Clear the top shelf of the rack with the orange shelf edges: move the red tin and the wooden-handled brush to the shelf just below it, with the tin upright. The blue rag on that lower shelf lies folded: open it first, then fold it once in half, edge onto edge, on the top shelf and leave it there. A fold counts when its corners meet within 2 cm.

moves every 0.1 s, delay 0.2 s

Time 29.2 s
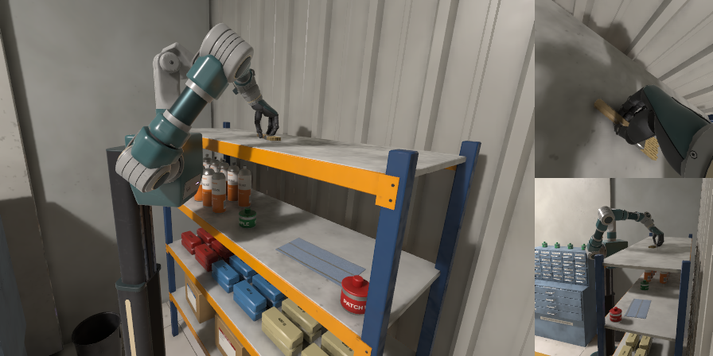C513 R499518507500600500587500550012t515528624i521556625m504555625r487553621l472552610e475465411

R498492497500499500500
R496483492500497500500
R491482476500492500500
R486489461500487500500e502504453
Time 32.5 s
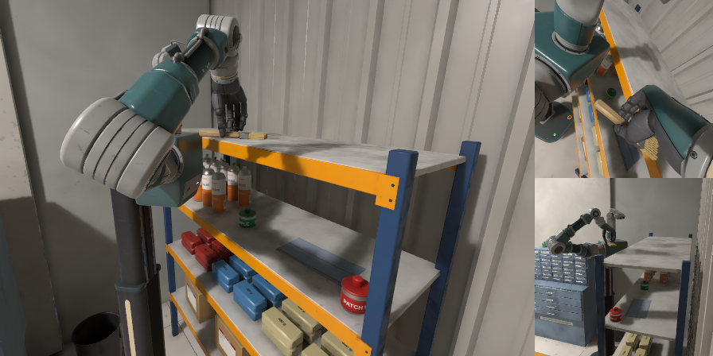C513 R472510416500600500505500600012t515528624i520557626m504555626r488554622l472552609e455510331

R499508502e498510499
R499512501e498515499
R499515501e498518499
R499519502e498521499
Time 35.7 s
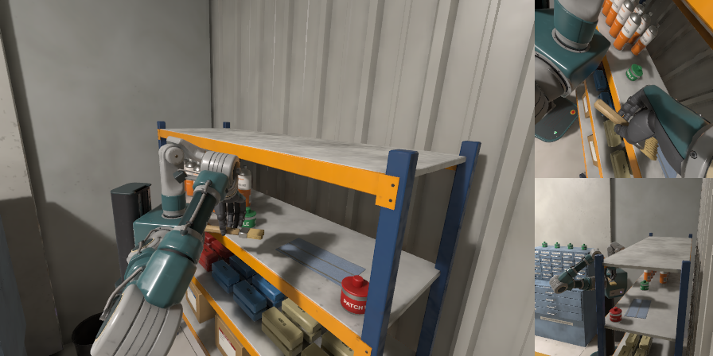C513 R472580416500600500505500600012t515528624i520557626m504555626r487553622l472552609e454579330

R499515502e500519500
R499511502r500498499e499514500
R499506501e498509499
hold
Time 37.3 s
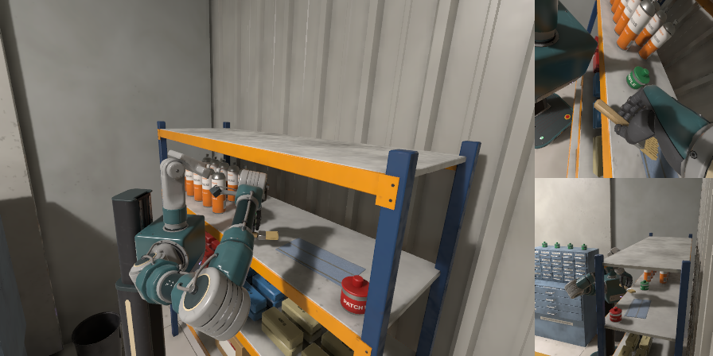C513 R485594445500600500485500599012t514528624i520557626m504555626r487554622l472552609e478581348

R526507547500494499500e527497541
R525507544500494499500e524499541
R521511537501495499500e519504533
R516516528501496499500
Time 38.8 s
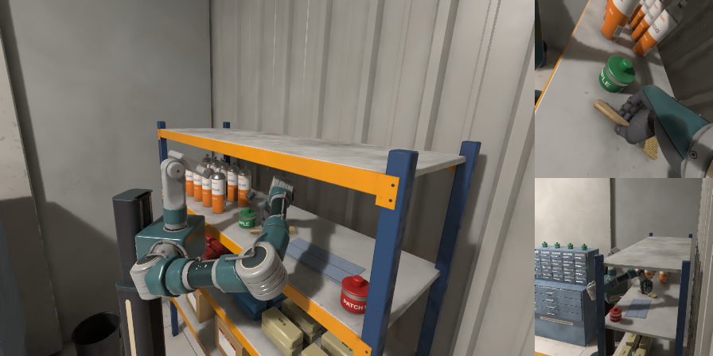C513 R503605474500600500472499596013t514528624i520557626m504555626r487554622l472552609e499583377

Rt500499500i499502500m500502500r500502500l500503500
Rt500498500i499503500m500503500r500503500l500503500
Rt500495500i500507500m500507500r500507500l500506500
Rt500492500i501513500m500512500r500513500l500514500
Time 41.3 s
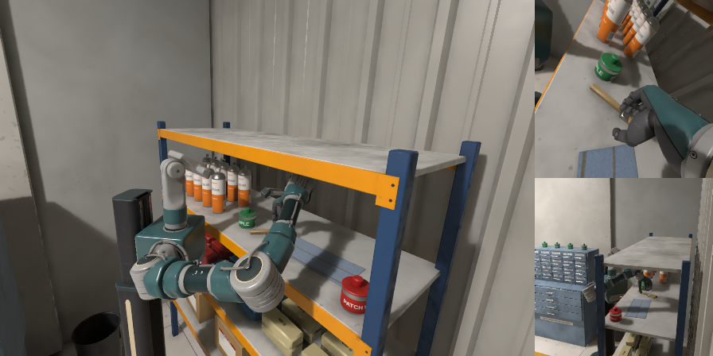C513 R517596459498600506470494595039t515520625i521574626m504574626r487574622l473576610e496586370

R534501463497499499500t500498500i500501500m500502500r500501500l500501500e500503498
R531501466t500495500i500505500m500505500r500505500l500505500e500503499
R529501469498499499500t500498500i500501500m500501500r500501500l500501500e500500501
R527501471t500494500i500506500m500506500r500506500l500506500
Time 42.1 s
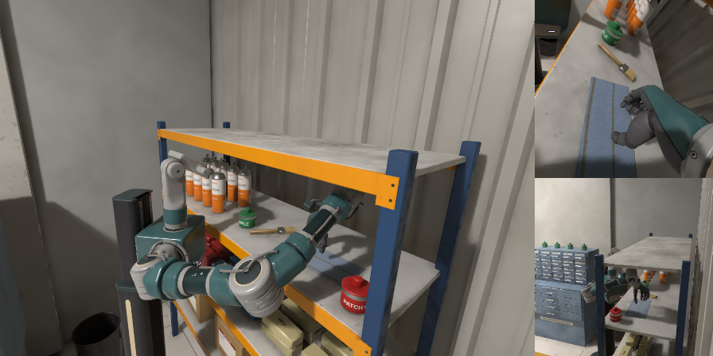C513 R543597431500600501468499595052t515513625i521580626m504581626r487581622l472584610e496587369

hold
R499499501
hold
R500501501500499500500
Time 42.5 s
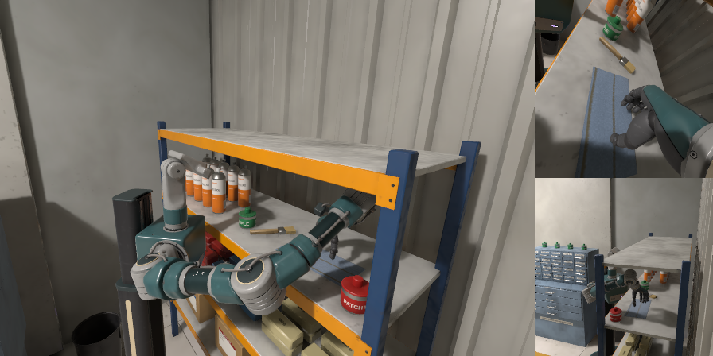C513 R548597426500600500468500595060t515510625i521584626m504585626r487585622l472587609e497586370

R501509500
R501517499
R501517498
R500512500
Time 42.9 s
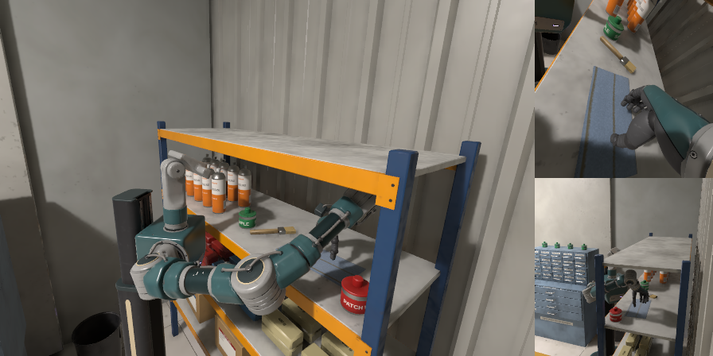C513 R548599426500600500467500594060t515509625i521584626m504585626r487585622l472587609e497589369

R499509501
R498508501
R499505501
hold
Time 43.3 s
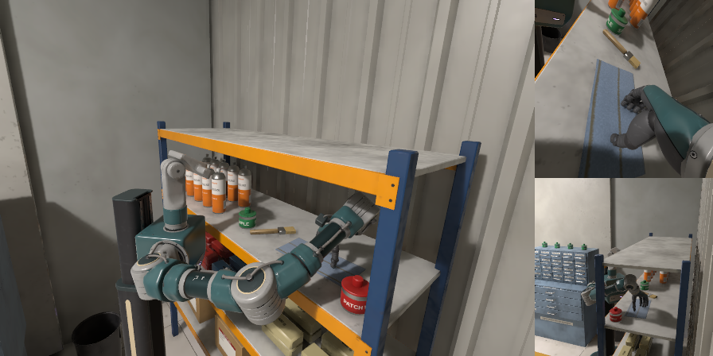C513 R548604425500600500467500594060t515509625i521584626m504585626r487585622l472587609e497591368

hold
R499502501m500500499
R499503501
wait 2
R496503500500508500500t501500500m500500501e493500488
R492503499500515500500i500500499
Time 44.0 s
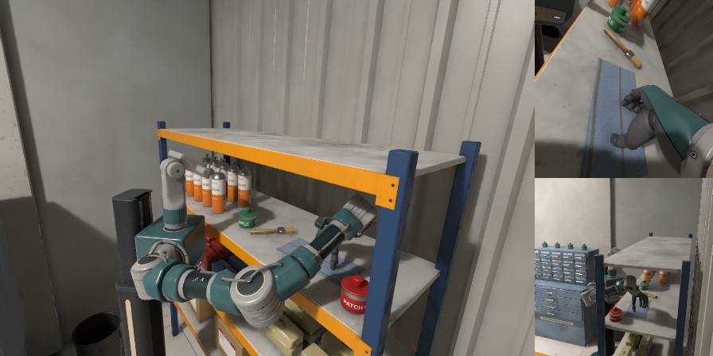C513 R548605425500600500467500594060t515509624i521584626m504584625r487585622l472587609e497592368

R489503497500519500500
R489503498500519501500
R489503498500519501500t502501500
R489503498500519501500
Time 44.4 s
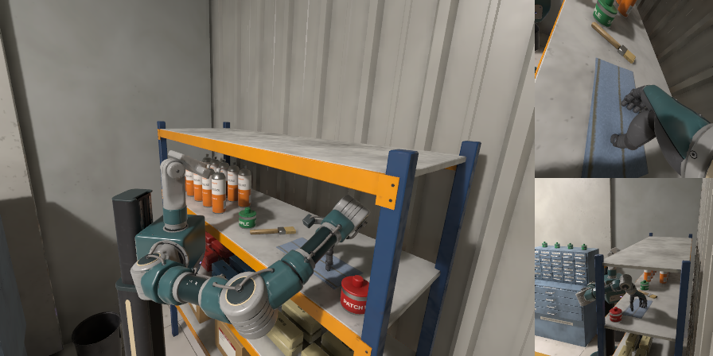C513 R545605424501600500487500599060t514509624i521584625m504585625r487585622l472587609e493592361

R489503498500519500500
R489503498500519500500t502500500e483499481
R489503498500520501500e482496482
R489502498500520501500m501499500
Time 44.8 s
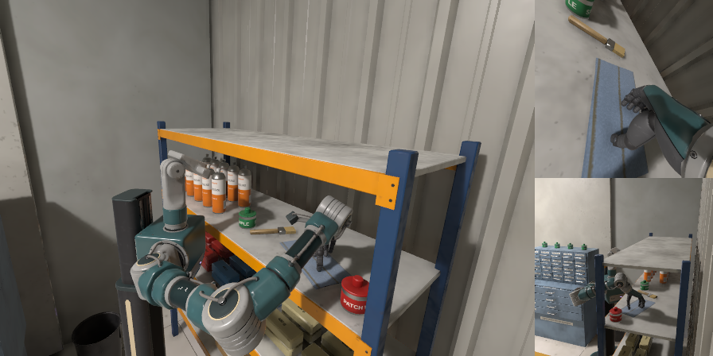C513 R541605423501600500518500598060t515510624i521584625m504585625r487585622l472587609e485592350

R489502498500519500500
R490502498500519500500
R489502498500519500500
R489502499500519501500
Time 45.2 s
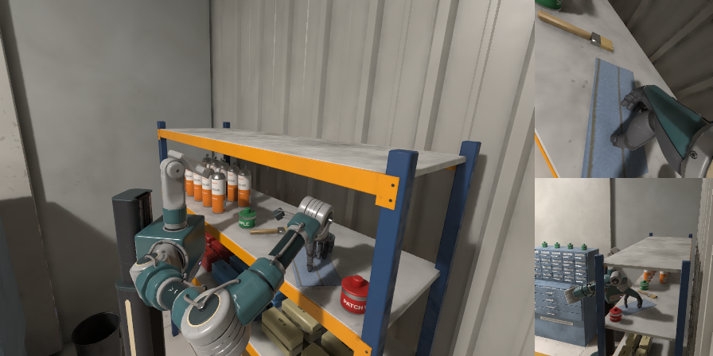C513 R537605422501600500541500591059t515510624i521584625m505584625r487585622l472587609e479590346

R489502499500519501500
R489502499500519500500m499500500e485493491
R489502498500520500500t501499500
R489502498500520500500
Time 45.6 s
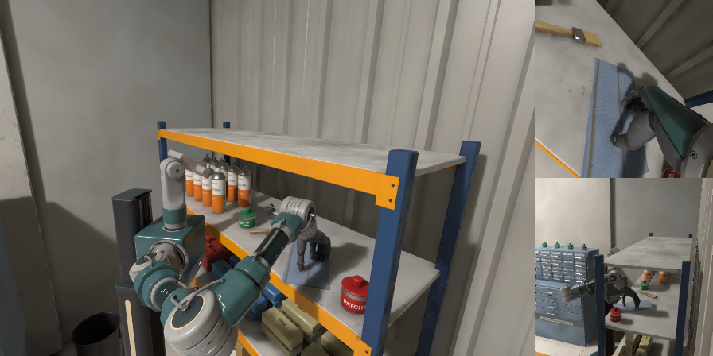C513 R533605421500600500567500574059t515510624i521584625m505584625r487585622l472587609e473587341

R489502498500519500500
R489502498500519500500
R489502498500519500500t501499501
R489502499500519500500
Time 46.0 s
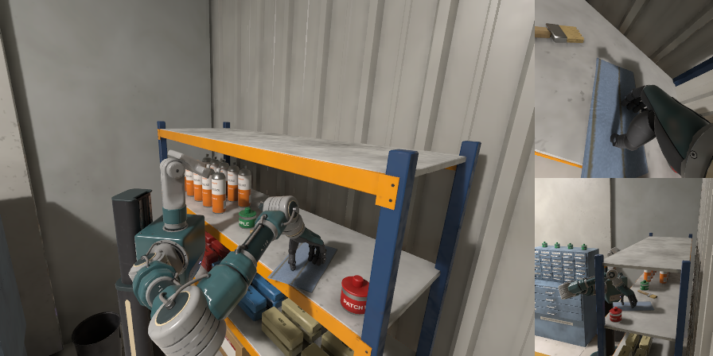C513 R529605419501600500585499552060t515510624i521584625m504584625r487585622l472587609e468584339

R489502499500518501500
R490503499500516500500e494491501
R494503500500510500500
R497503501500504500500
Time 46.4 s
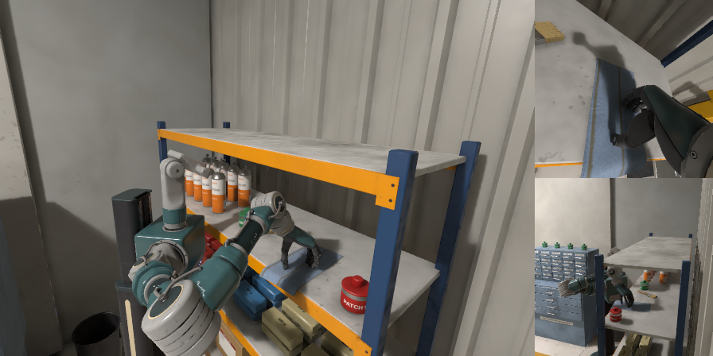C513 R525605418500600500595500532060t515510625i521584625m504584625r487585622l472587609e467582339

hold
hold
R497492500500500499500t502499499
R493481496500499497500t502497499i500501500m500501500r500501500l500501500
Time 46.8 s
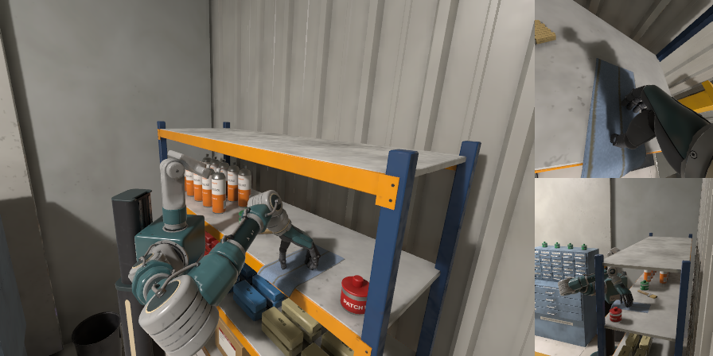C513 R524605418500600500597500526060t515509625i521584625m504584625r487585622l472587609e466580339

R484479485502495492500t500498499
R475484475504492488500t499498500i500502500m500502500r500502500l500502500
R471491468505491486500
R470496467505490485500i500502500m500502500r500502500
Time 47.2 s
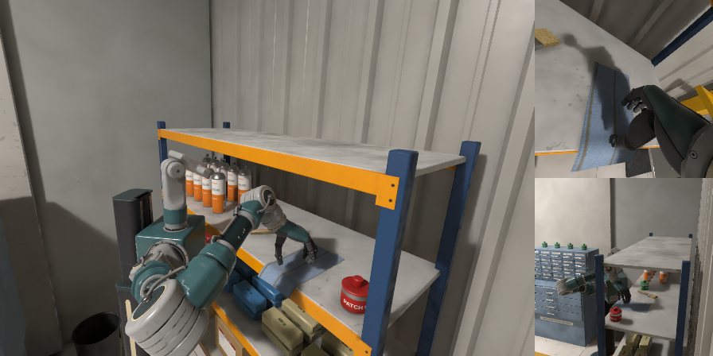C513 R521599414507600502595492530063t516507624i521585625m504585625r487586622l472588609e462580337

R471499468506490485500t499499500m500502500l500501500
R471499469506490486500i500502500m500502500r500502500l500502499
R473500472507490487500m500502500
R476502476507490487500t500499500i500502500r500502500
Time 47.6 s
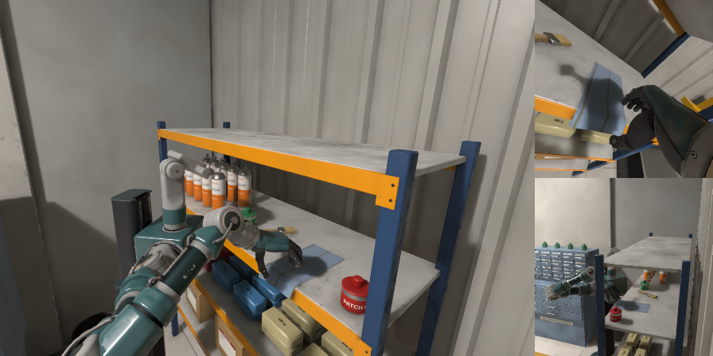C513 R508597398530594515584467543066t515506624i521587625m504587625r487588622l472590609e430600323

R482504485508490487500t500499500
R488505496509490487500l500499501
R495507506509490488500e469521507
R499509513509490488500l500499500
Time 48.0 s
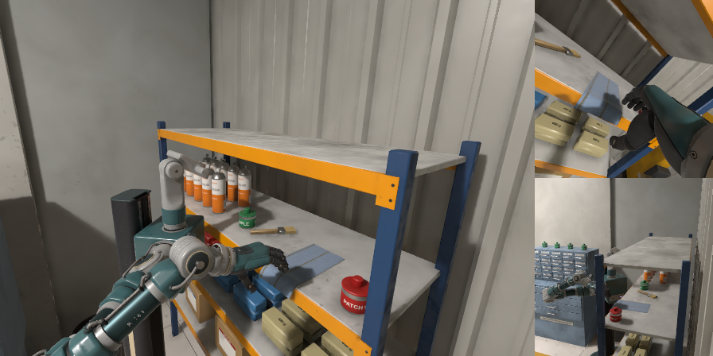C513 R501598391542586529571449549068t515505624i521589625m504589625r487589622l472591608e411610323

R503510519510490488500l500501500
R505512522510490489500
R507515524510491489500l500501500
R508519523509492491500
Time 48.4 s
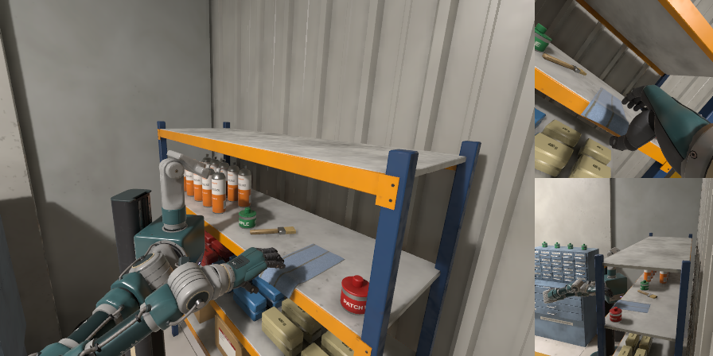C513 R501601398551572547553431549069t515505624i521589625m504589625r487590622l472591609e401616325

R508520517506495494500
R507518511
R504511506l500501500
hold
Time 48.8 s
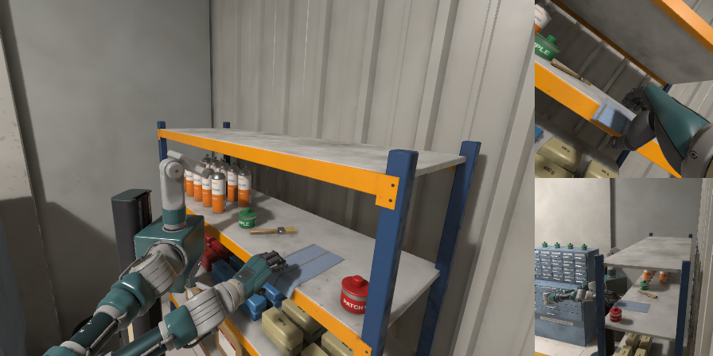C513 R505609406553560560540420545069t515505624i521589625m504589625r487590622l472591609e404618324

R499500501
hold
R500500502
R505499506
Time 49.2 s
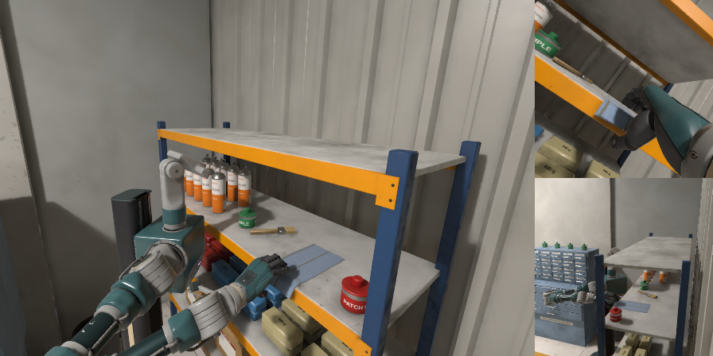C513 R505610407553560560540420545069t515505624i521589625m504589625r487590622l472591609e404618324

R510499509
R512500511
R511500511t500501500i500498500r500498500l500499500
R507498508t500506500i500496500m500499500
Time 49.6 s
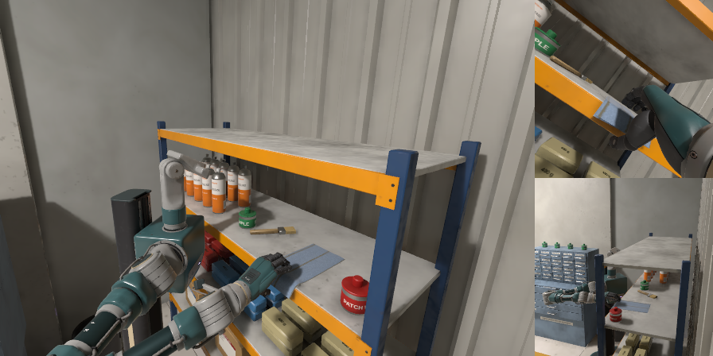C513 R508610409553560560540420545069t515505624i521589625m504589625r487590622l472590609e408616323

R503498504t500503500m500498500l500499500
R500498501t500504500i500497500m500499500r500496500l500499500
R498498500t500509500i500494500m500496500r500494500l499497499
R497497500t500504500i500496500m500495500r500496500l499501499
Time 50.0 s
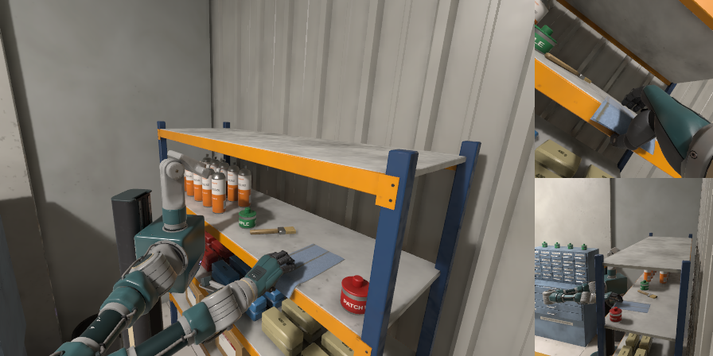C513 R511610411553560560540420545063t515509624i521585625m504587625r487587622l473585610e413613322

R497497501t500504500i500494500r500495500l499499499
R498497501t500502500m500495500r500495500l500498499
R498497500t500504500i500495500m500495500r500495500
R498497500i500496500m500495500r500495500l500496500
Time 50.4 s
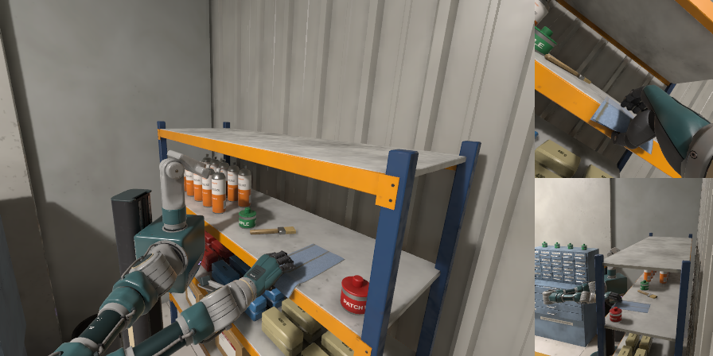C513 R510609411553560560540420545052t515514624i521580625m504583625r487582622l472584610e412613322

R497498500t500504500i500495500m500495500r500494500l500495500
R497498500t500504500m500495500l500495500
R497497500i500496500m500495500r500494500l500496500
R498497500t500504500i500496500m500495500l500495500
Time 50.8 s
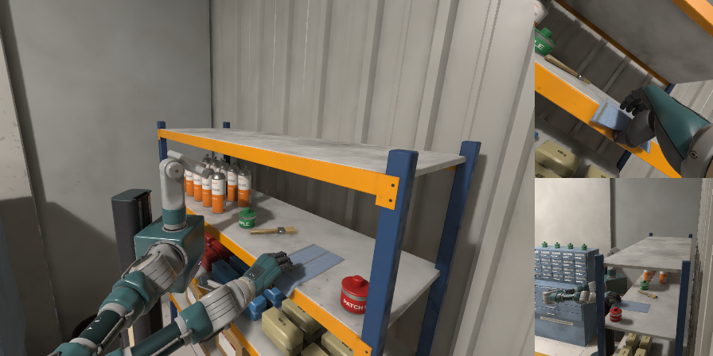C513 R510609410553560560540420545043t515518624i521574625m504577625r487575622l473578609e412613323

R498498500t500504500m500495500r500494500l500495500
R498498500t500504500i500497500m500495500
R498497500t500504500i500497500m500495500r500494500l500495500
R498497500t500504500i500497500m500495500l500495500
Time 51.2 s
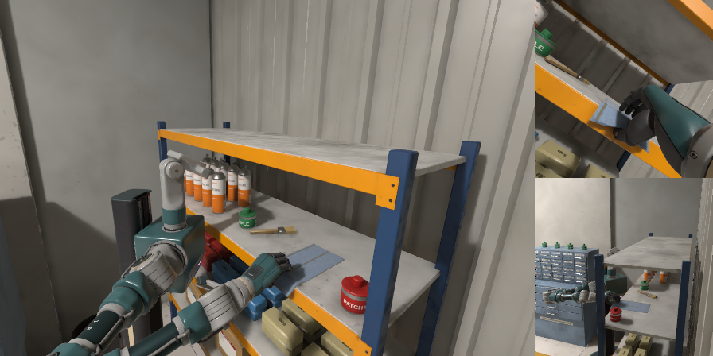C513 R509608409553560560540420545033t515522624i521570625m504571625r487569622l473572609e411614323

R497498500t500506500i500494500m500495500r500494500l500495500
R497498500t500504500i500497500m500495500l500495500
R498497500t500506500i500495500m500495500r500494500l500495500
R498497500m500495500l500495500
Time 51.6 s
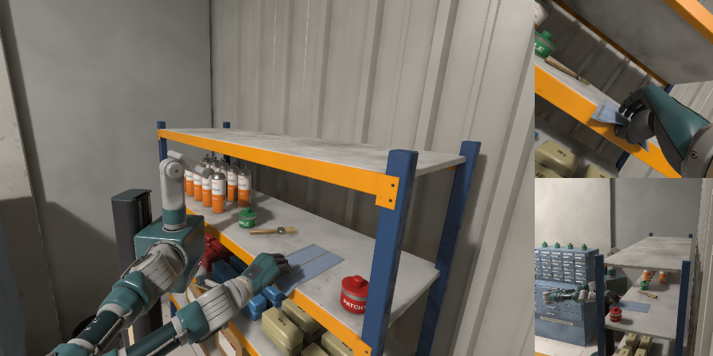C513 R508607409553560560540420545022t515528624i521565625m504565625r487563622l472567609e410614323

R498498500t500504500i500497500m500495500r500494500l500495500
R497498500t500504500i500496500m500495500r500494500l500495500
R498497500t499505500m500495500r500494500l500495500
Rt499505500i500496500m500495500r500494499l500495500
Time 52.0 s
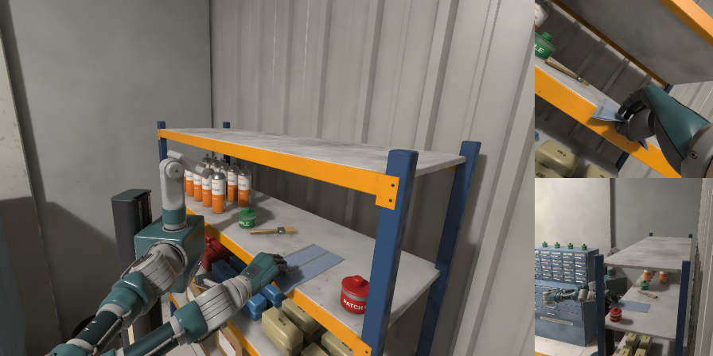C513 R508606408553560560540420545011t516533624i521561625m504558625r487555622l472560609e409615323

Rt500505500i500496500m500495500r500494499l500495500
R499500502t500505500i500496500m500495500l500494500
Rt500505500i500496500m500494500l500494500
Rt500507499i500495500m500494499
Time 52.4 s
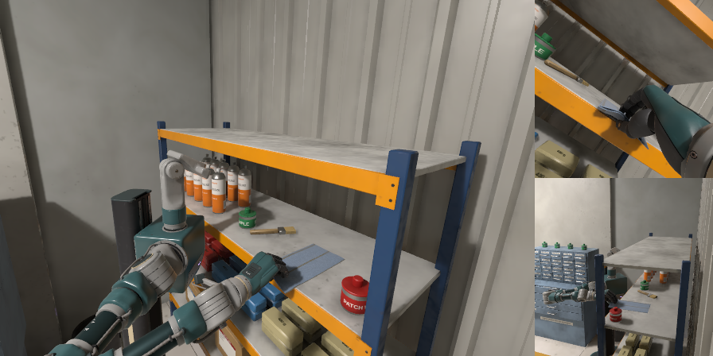C513 R508606408553560560540420545003t515537625i521557625m504553626r487549621l472553609e409615323

Rt500506499i500494500r501498500
Rt500504498i500493499m501497498
Ri500492498
R499498501t501512497i499495498m501495498
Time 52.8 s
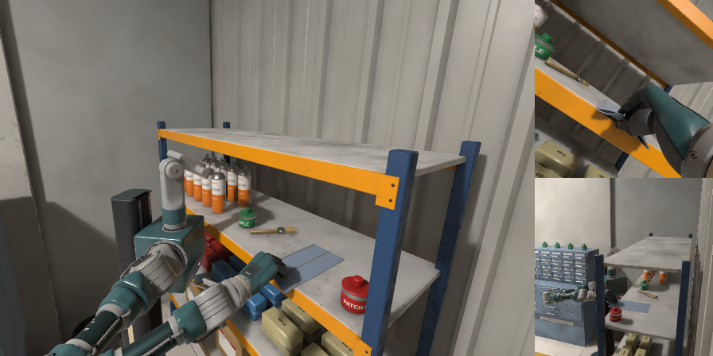C513 R508606408553560560540420545002t515536626i522554626m503552627r487548622l472549609e409615323

R496489499499500501500t502520494i499492497m500493497
R493479497497500503500t502528490i498489495m501491496
R489472497496500504500t503528489i498487494m501490495
R486469500494500505500
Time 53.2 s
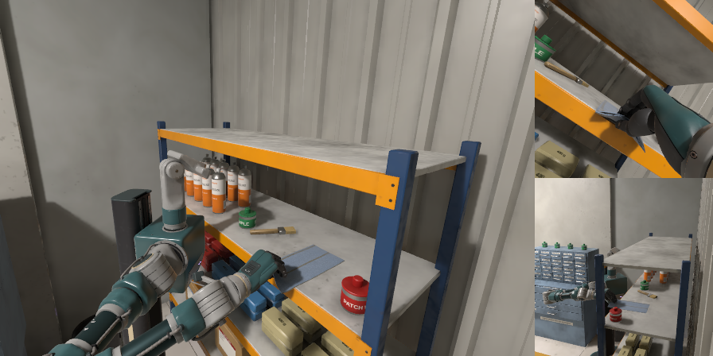C513 R506602406552562559541422547000t515537626i521553626m503552627r488547622l472549609e408614323

R481469507491499507500
R476472514489499510500
R473478519488499512500i501487495
R472484522487499512500
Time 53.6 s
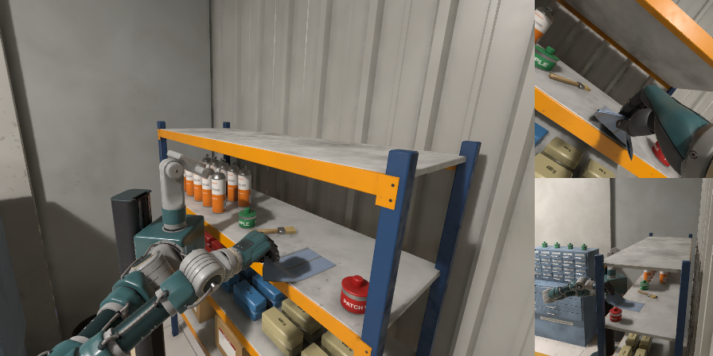C513 R500591407546572552547431555000t514537626i519553626m504552627r488547622l472549609e411612323

R473487524486499512500
R474488523487499511500
R479490519489498509500e522470505
R484493514492499507500
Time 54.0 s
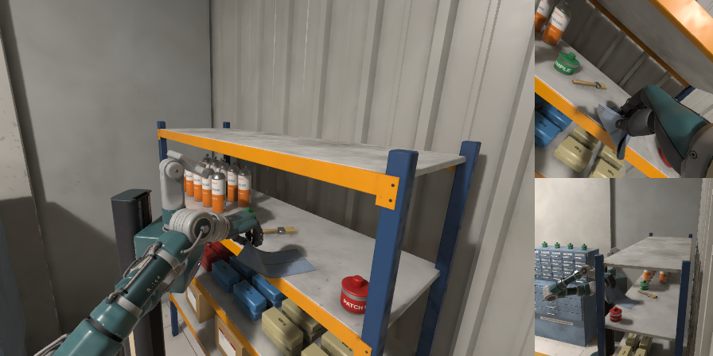C513 R488585415532587537557451567000t515537626i522552626m504552627r488547622l472549609e423601322

R491496508496499504500
hold
hold
hold
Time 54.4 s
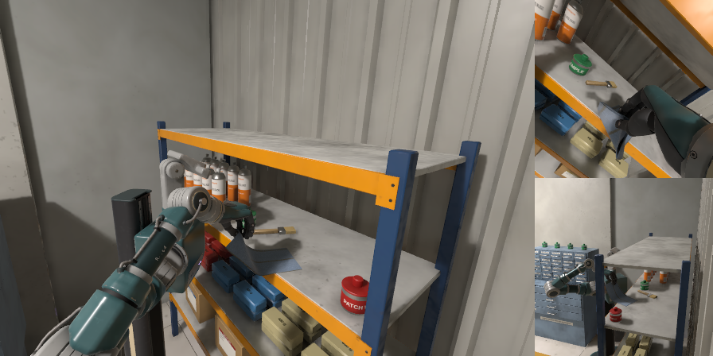C513 R482583419524593528559463572000t515537626i522552626m504552627r488547622l472549609e431591324

R499500502
R499498502
R499495502e498497499
R499491501e497492499
R499487501e497489499
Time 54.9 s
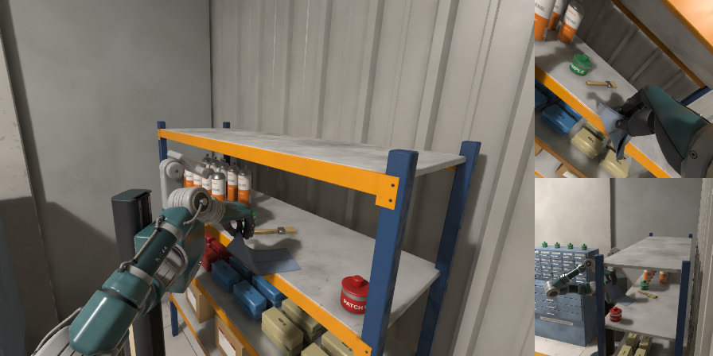C513 R482583419524593529559463572000t515537626i522552626m504552627r488547622l472549609e431591324

R499483501e498486500
R499479502e499482500
R499476502e499479500
R499473502e500478500
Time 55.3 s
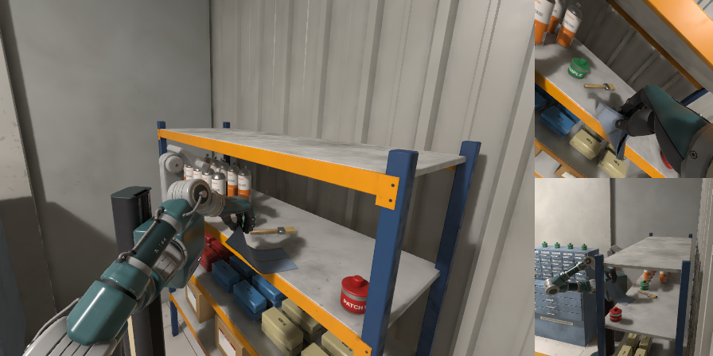C513 R482576419524593529559463572000t515537626i522552626m504552627r488547622l472549609e431583324

R499476501e499480500
R499478501e499481499
R499479501e498481499
R499478502e498479499
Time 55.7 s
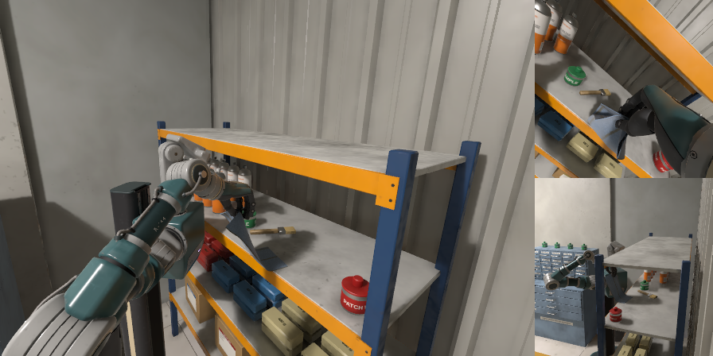C513 R482567419524593529559463572000t515537626i522552626m504552627r488547622l472549609e431576324

R499477502e498479499
R499475502e498478500
R499479501e498481499
R499480501e498482499
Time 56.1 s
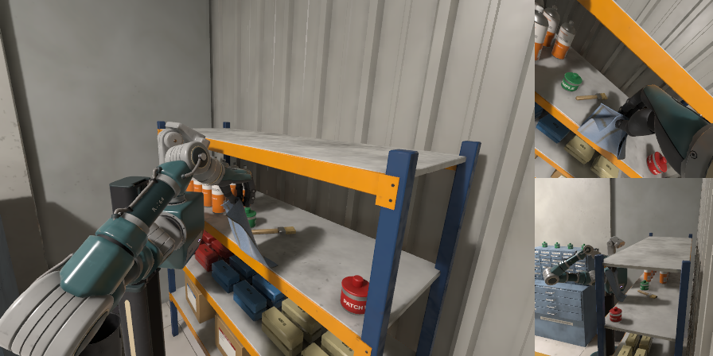C513 R482558419524593529559463572000t515537626i522552626m504552627r488547622l472549609e431566324

R499478501e498480499
R499476502e498478500
R499476502e498479500
R499478502e498481500
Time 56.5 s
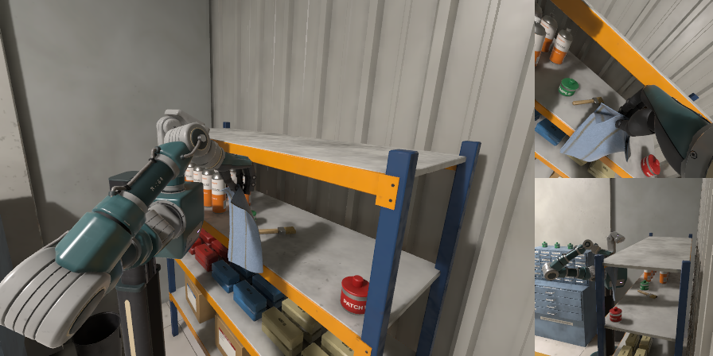C513 R483547419524593529559463572000t515537626i522552626m504552627r488547622l472549609e431554324

R499481501e498483499
R499480501e498482499
R499477502e498480499
R499478502e498480500
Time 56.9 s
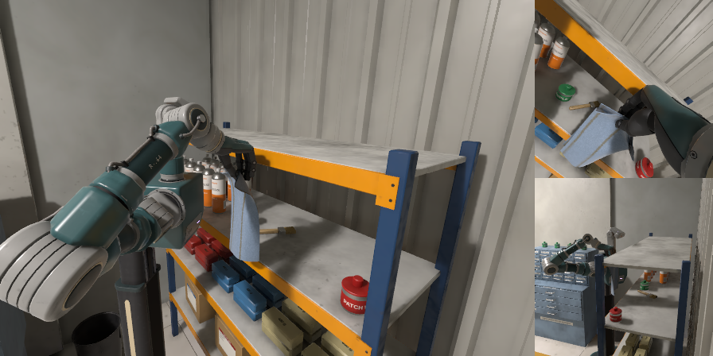C513 R483539419524593529559463572000t515537626i522552626m504552627r488547622l472549609e431548324

R499478502e498481499
R499478501e498481499
R499478501e498480499
R498477502e498479499
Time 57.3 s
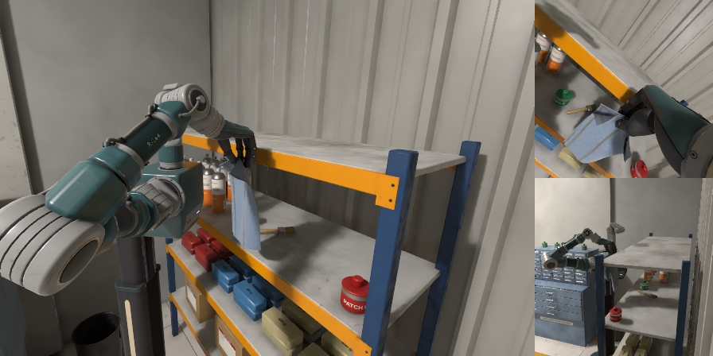C513 R483530419524593529559463572000t515537626i522552626m504552627r488547622l472549609e431538324

R498476502e498479500
R499478502e498480500
R499479502e498481499
R499478502e497480499
